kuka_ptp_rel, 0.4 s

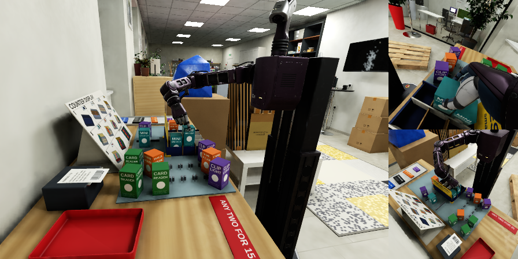R joints 79 36 -90 87 123 -69 -40, 432 -35 139, -41 1 -91, 0 100 0, 31, tips 11 10 104, 12 69 105, 5 38 53, -9 36 47, -18 35 42. Torso joints 752. Base. Camera 583 772 386, -21 -93 -30, -98 21 4

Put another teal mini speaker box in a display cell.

PTP_REL {A1 -1.15, A2 -0.39, A3 -0.11, A4 -0.79, A5 -0.58, A6 0.47, A7 -0.85}
GRIP(15.3)
